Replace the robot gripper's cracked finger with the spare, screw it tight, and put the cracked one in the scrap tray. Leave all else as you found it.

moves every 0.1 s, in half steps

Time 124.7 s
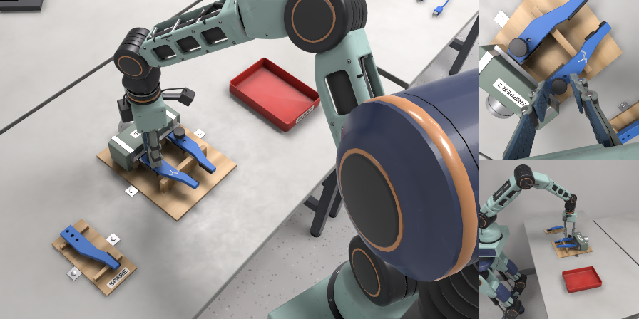C554 R463727420501600500527500404038e534613393

R500500500501602502500
R500498500501602502500
R500498500500604500500
R498500501500604500500e482492482
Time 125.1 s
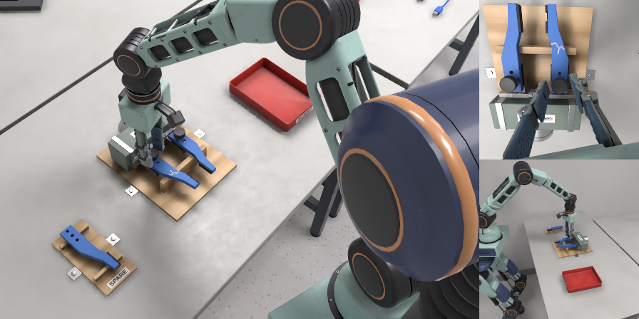C554 R463727420500600500451500413038e530609387

R500500500500602500500
R502500499498604501500
R500500500500604500500
R500500500500602500500
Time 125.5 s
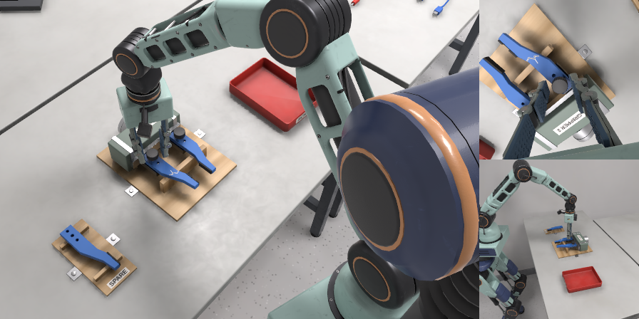C554 R463727420500600500404500473038e525608382

R500500500500602500500
R502500499500602500500
R500500500501604502500
R500500500500602500500
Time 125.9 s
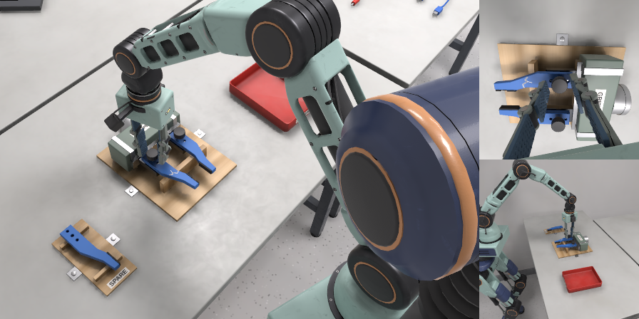C554 R464727420499600500413499549038e521606377

R500500500500604500500
R500502500500602500500e483500479
R500500500500602500500
R501500502500604500500
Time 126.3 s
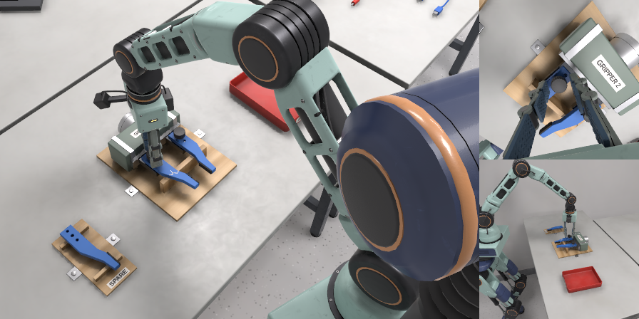C554 R463727420499600500472499596038e517607372

R500500500500602500500
R500502500500590500500
R500500500500576500500
R500500500502558499500
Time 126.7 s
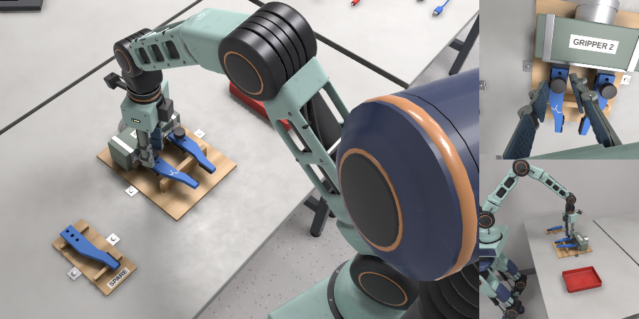C554 R463727420499600501535500594038e513607367

R499500498502538499500
R499500498500518500500
hold
hold
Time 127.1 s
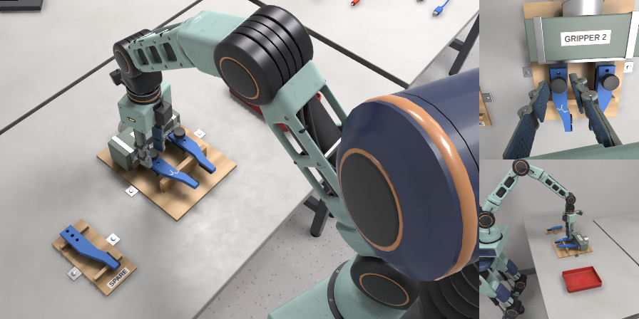C554 R463727420500600501547499588038e511607366

hold
hold
hold
R500500500500500500477
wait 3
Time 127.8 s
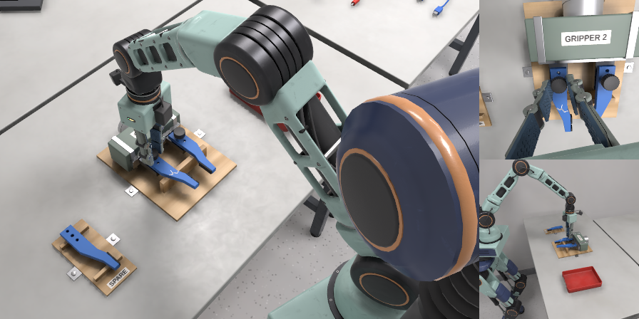C554 R463727420500600501546499589025e511607366

hold
hold
R500500500500492500500
R500500500500480500500
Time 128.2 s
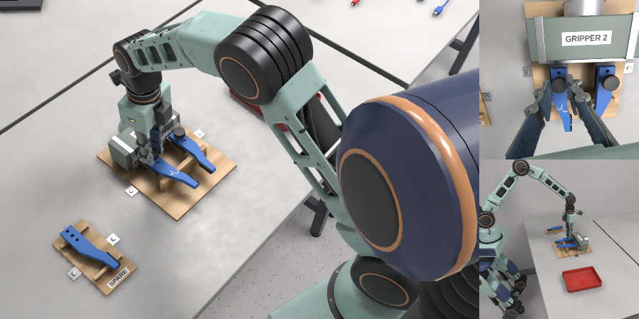C554 R463727420500600501544499590024e512607366

R500500500500462500500
R500500500500442500500e516498519
R500500500500424500500
R498500501500408500500
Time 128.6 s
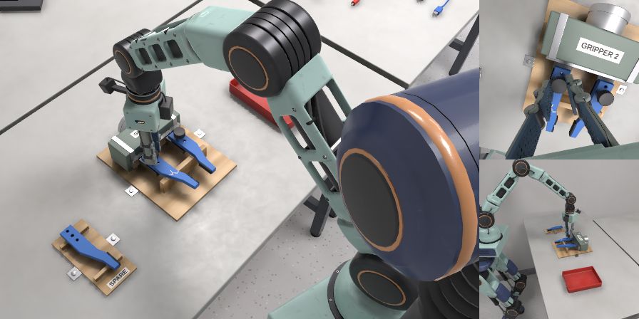C554 R463727420500600501505499600024e514607369

R498500501500400500500
R498500501500398500500
R500500500500396500500
R500500500500396500500
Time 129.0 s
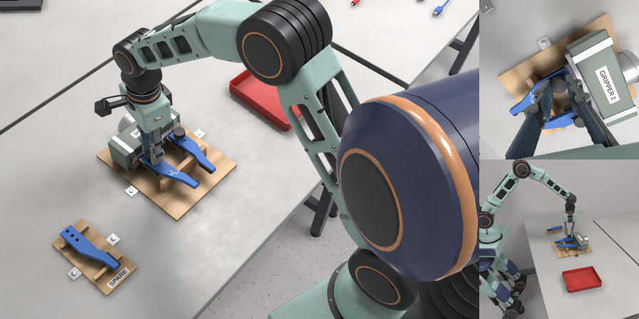C554 R463727420499600500433499574024e518607374

R500500500500398500500
R500500500500398500500
R500500500500398500500e524504526
R502500499500396500500
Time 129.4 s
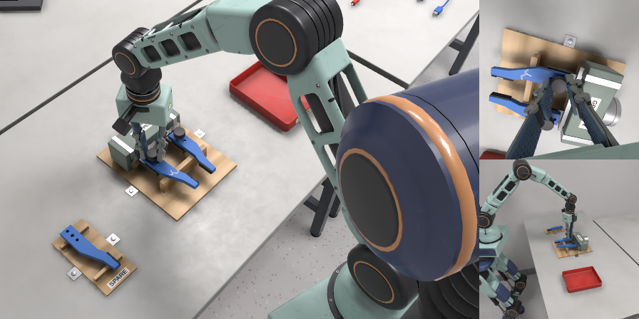C554 R463727420499600500400499506024e523607379

R502500499500396500500
R502500499500398500500
R502500499500396500500
R502500499500398500500
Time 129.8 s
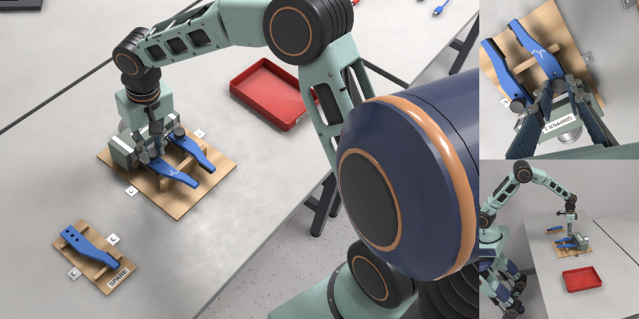C554 R463727420500600500425500434024e527609384

R502500499500396500500e523510529
R502500499502398499500
R502500499500396500500
R502500499500396500500
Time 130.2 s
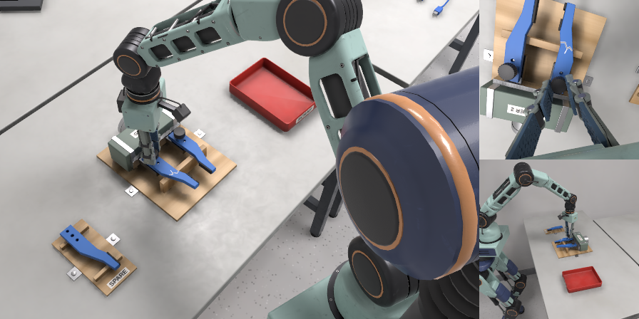C554 R463727420500600500493500400024e532611390

R503500501502396499500
R503500501502398499500e522520527
R503500501502398499500
R503500501502398499500
